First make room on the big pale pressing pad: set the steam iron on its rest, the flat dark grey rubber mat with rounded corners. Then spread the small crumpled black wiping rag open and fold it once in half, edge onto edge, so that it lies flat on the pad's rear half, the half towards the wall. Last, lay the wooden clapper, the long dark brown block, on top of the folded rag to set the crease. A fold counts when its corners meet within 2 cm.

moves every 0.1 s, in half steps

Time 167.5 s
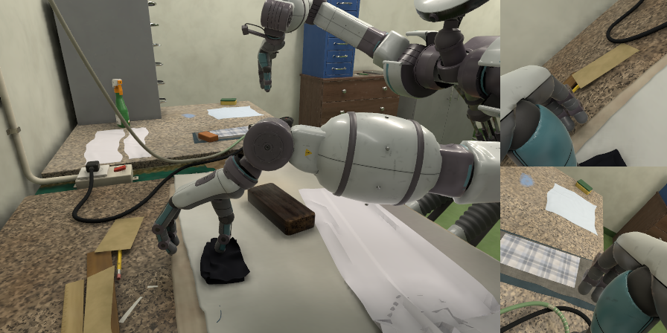C522 R514542550500600500492500600052t522521653i530594654m506594654e561473626 L472594384490599499599510501070t521487653i530397655m506397654e617552370

L506442506t500508500i500492500m500492500
L514444512500496500500t500511500i500490500m500490500
L531458528501490497500t500511500i500489500m500489500
L551476546501484495500t500510500i500491500m500491500e527484479
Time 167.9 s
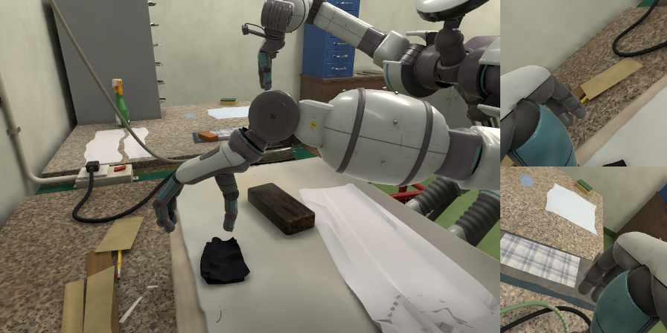C522 R514542550500600500492500600052t522521653i530594654m506594654e561473626 L475583387490599499599510505092t521498653i530386655m505386654e618548368

L565488561501480495500
L573492566501478495500
L576496571503476493500
L575498569503476493500e521494488
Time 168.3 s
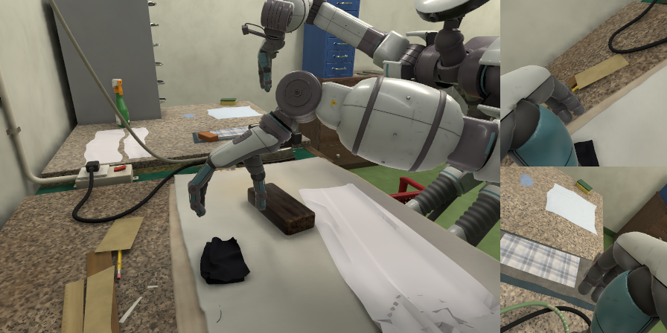C522 R514542550500600500492500600052t522521653i530594654m506594654e561473626 L490580400493600499598507521104t521505653i530380655m505380654e626548364

L575500569503476493500
L575498569502478492500
L572496569502478492500
L566498563502480492500
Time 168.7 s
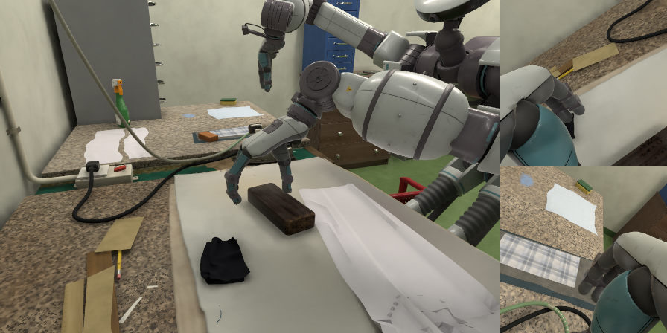C522 R514542550500600500492500600052t522521653i530594654m506594654e561474626 L506580414496600499593504537104t521505653i530380655m505380654e629548362

L551500549503484493500e493498504
L535500535501488495500e492494502
L520500518
hold
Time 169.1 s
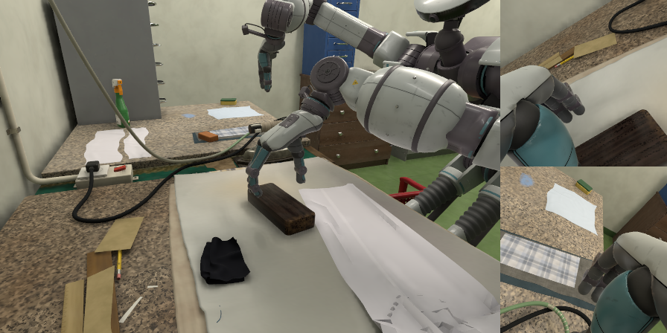C522 R514542550500600500492500600052t522521653i530594654m506594654e561474626 L515580422499600500589501546104t521505653i530380655m505380654e628547362

R500500500
hold
L498504501
L500522500
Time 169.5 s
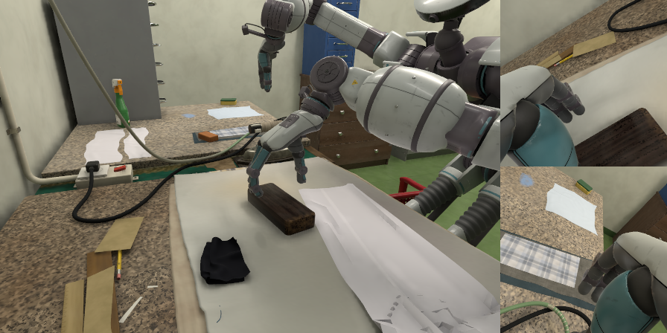C522 R514542550500600500492500600052t522521653i530594654m506594654e561474626 L515580422499600500589501546104t521505653i530380655m505380654e628547362

L502542499
L502552499
L500550500
L500544500
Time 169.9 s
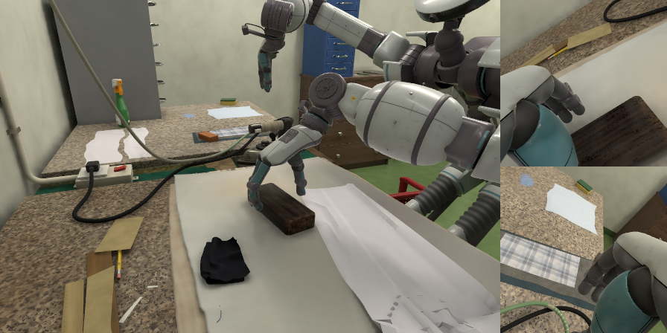C522 R514542550500600500492500600052t522521653i530594654m506594654e561474626 L515589422500600500589500545104t521505653i530380655m505380654e629552362

L500538500e505512501
L502522499e504502500
hold
L500502500
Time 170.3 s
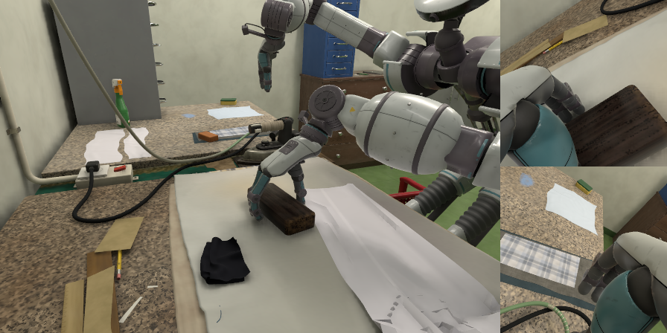C522 R514542550500600500492500600052t522521653i530594654m506594654e561473626 L515594422500600500589500546104t521505653i530380655m505380654e630553362

hold
Lt500499500i500501500m500502500
Lt500495500i500504500m500505500
Lt500492500i500508500m500509500
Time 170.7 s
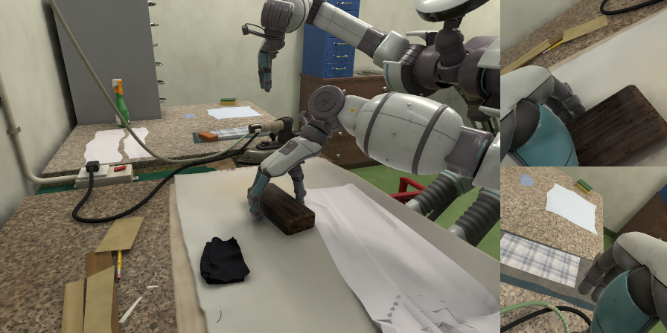C522 R514542550500600500492500600052t522521653i530594654m506594654e561473626 L515595422500600500589500546098t521501653i530383655m506384654e630553362

Lt500490500i500510500m500510500
Lt500490500i500510500m500511500
Lt500490500i500510500m500511500
Lt500490500i500510500m500505500
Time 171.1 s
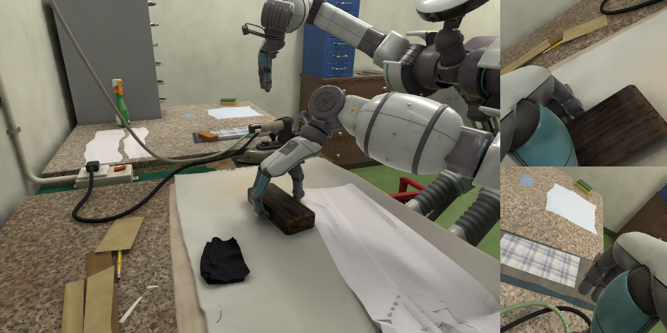C522 R514542550500600500492500600052t522521653i530594654m506594654e561473626 L515595422500600500589500545075t521492653i530396655m506397655e630553362

Lt500503500i500504500m500505500
Lt500497500i500501500m500502500
Lt501487499i500507499m500505499
Lt501476499i500513499m500507499
Lt501474498i500514499m500508499
L500498500t501473497i500516498m500511498
hold
Li499517498
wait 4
L502496499
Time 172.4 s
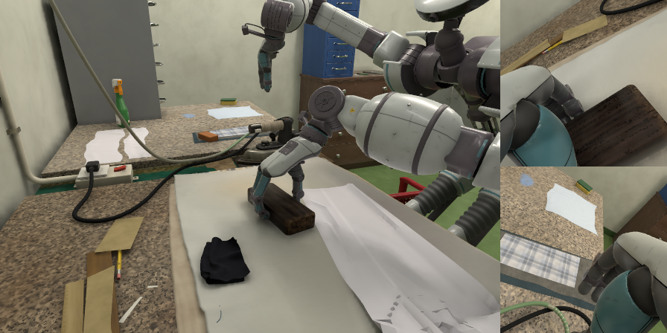C522 R514542550500600500492500600052t522521653i530594654m506594654e561473626 L515595422500600500589500545072t521490653i529398654m505398654e630553362

hold
hold
hold
L500474500
L500450500
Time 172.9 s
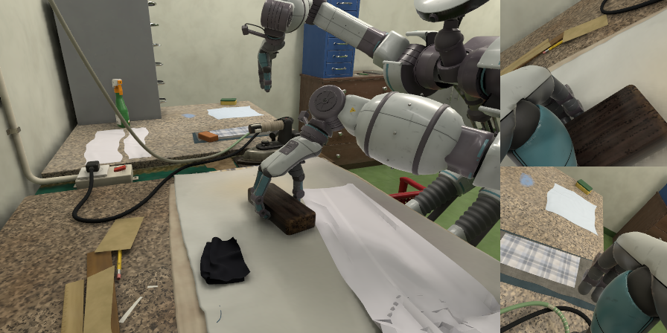C522 R514542550500600500492500600052t522521653i530594654m506594654e561473626 L515593422500600500589500546072t521490653i529398654m505398654e630553362

L496434493
L490434483498504501500
L472450458498510504500e505474492
L457474437495514508500e514482489
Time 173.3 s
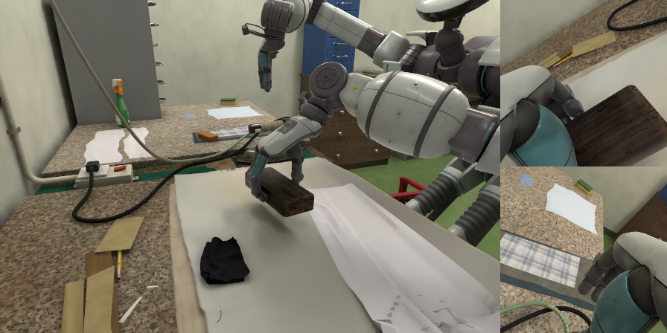C522 R514542550500600500492500600052t522521653i530594654m506594654e561473626 L514582419499600499590501543072t521490653i529398654m505398654e630548362

L448490422494516509500e519490489
L446496418494518509500e518498491
L445496417495520510500e515498493
L445498417495520510500e511500495
